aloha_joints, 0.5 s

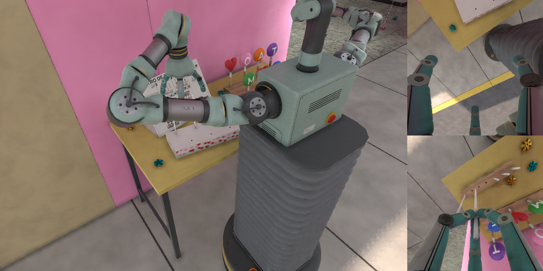R joints 115 72 -114 72 134 -112 3, 450 -595 304, 0 0 -100, 85 53 0, 4, tips 0 -9 147, 11 6 147, -8 4 147. L joints 143 74 -95 133 -105 147 -82, 243 338 469, 0 0 -100, 0 -100 0, 142, tips 0 82 147, 71 -41 147, -71 -41 147. Torso joints 417. Base. Camera -475 684 988, 65 -38 -66, -54 -84 -4
[2.488, 1.293, -1.655, 2.314, -1.839, 2.559, -1.435, 1.00, 0.000, 0.082, 0.147, 0.071, -0.041, 0.147, -0.071, -0.041, 0.147, 2.007, 1.261, -1.994, 1.257, 2.334, -1.956, 0.048, 0.03, 0.000, -0.009, 0.147, 0.011, 0.006, 0.147, -0.008, 0.004, 0.147, 0.417, 0.000, 0.000, 0.000]

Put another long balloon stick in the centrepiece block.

[2.489, 1.294, -1.654, 2.315, -1.839, 2.560, -1.435, 1.00, 0.000, 0.082, 0.147, 0.071, -0.041, 0.147, -0.071, -0.041, 0.147, 2.061, 1.319, -2.001, 1.447, 2.341, -1.995, 0.182, 0.00, 0.000, -0.008, 0.146, 0.009, 0.004, 0.145, -0.005, 0.003, 0.146, 0.417, 0.000, 0.000, 0.000]
